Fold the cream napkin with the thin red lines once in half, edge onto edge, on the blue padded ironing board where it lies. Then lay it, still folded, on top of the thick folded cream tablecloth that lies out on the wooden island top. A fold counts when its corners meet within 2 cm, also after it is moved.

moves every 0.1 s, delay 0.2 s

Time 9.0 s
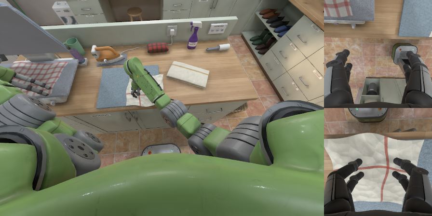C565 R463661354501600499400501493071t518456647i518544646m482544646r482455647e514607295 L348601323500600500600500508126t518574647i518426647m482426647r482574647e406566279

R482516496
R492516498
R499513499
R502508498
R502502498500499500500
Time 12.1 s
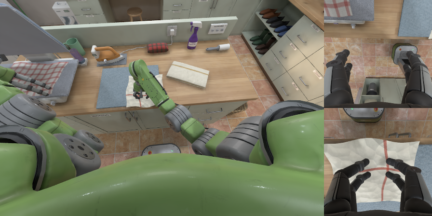C565 R469660351491600500401491491036t518474646i518526646m482526646r482474646e520612290 L348601323500600500600500508126t518574647i518426647m482426647r482574647e405565279

R534504501499500504500i500502501m500502501
R534503501500501504500
R534504501500501504500i500504501
R534504501499501505500e517503493
R533506501499501505500e516503494
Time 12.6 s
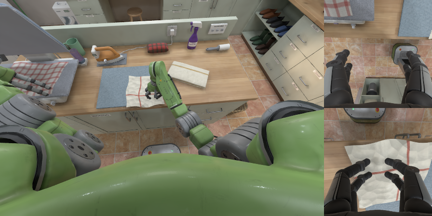C565 R487662352483599499402483492034t518474646i518524646m482525646r482476646e532617285 L348601323500600500600500508126t518574647i518426647m482426647r482574647e405566279

R525510500e511504495
R515515500e506505497
R507513500
R503511499
R501506499
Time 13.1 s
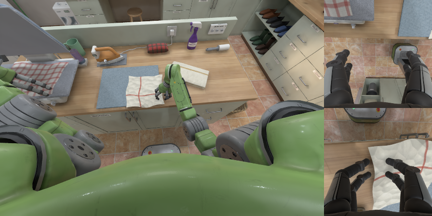C565 R501667353477597498403477493036t518474646i518526646m482526646r482475646e539620281 L348601323500600500600500508126t518574647i518426647m482426647r482574647e405566279

hold
hold
R500500499500500502500t500502500i500498500m500498500r500502500
R499500499500500503500t500505500i500495500m500495500r500504500
R498500499500500504500r500504500
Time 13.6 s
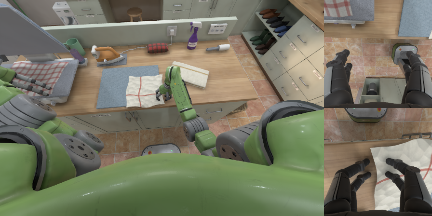C565 R502671353477597499403477494036t518474646i518526646m482526646r482475646e539621281 L348601323500600500600500508126t518574647i518426647m482426647r482574647e405566279

R498500499499500504500t500505500i500495500m500495500r500504500
R499499499499500504500t500505500i500496500m500495500r500504500
R498499499t500505500i500496500r500504500
R498498499501500495500t500505500i500496500m500496500r500504500
R497497499502500487500t500505500i500496500m500496500r500504500
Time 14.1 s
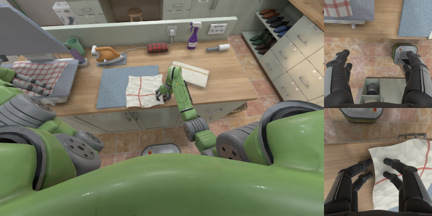C565 R500671353471596497405471494023t518481646i518520646m482520646r482480646e540622281 L348602323500600500600500508126t518574647i518426647m482426647r482574647e405566279

R495496499502500483500t500505500i500495500m500495500r500504500
R495496498501501482500t500505500m500495500r500504500
R496498499501500486500t500505500i500495500m500495500r500505500
R497499499501500492500t500505500i500495500m500495500r500505500
R498499499t500505500i500495500m500495500r500505500
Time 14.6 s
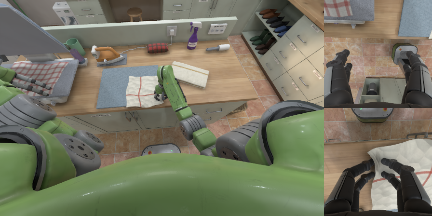C565 R498669353489599499401489494011t518488646i518515646m482515647r482484646e534618283 L348601323500600500600500508126t518574647i518426647m482426647r482574647e405566279

Rt500505500i500495500m500495500r500505500
R500500499500500500500t500505500i500495500m500495500r500505500
Rt500505500i500494500m500495500r500505500
Rt500502499i500493499m500494499r500506499
Ri500497499m500493499r500507499
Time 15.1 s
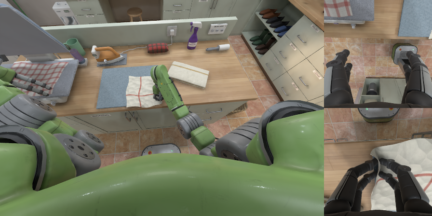C565 R497669352500600500400500494000t518494647i518510647m482509647r482491647e532617284 L348601323500600500600500508126t518574647i518426647m482426647r482574647e405566279

Rm500497499r500508499
Rt500510496i500488495m500488495r500511495
Rt500521489i500472485m500473484r500527484
Rt500530481i500460472m500460471r500539471
Rt500532479i500457468m500458468r500542468
hold
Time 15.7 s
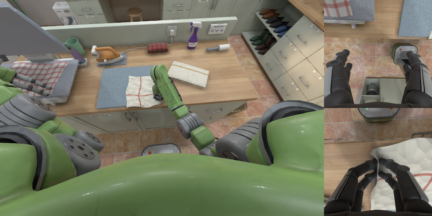C565 R497669353500600500400500494000t519494647i518509648m482508648r482492648e532617284 L348602323500600500600500508126t518574647i518426647m482426647r482574647e405566279

Rt500528481r500542468
hold
Ri500459469
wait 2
R496492498
R488483497
R477475497
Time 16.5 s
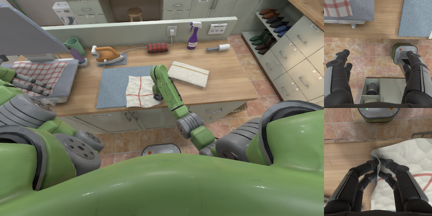C565 R497669353500600500400500494000t519498646i518507647m482508647r482492648e532617284 L348602323500600500600500508126t518574647i518426647m482426647r482574647e405566279

R468473496
R460481495
R455493494
R453503494
R454509494
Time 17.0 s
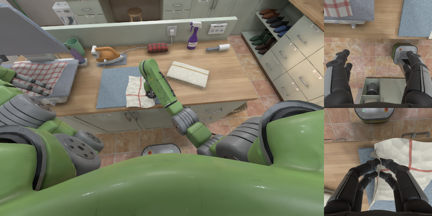C565 R485658351500600500400500494000t519498646i518507647m482508647r482492648e524611288 L348601323500600500600500508126t518574647i518426647m482426647r482574647e405566279

R455514494
R456515494
R462513495
R469511496
R477507497
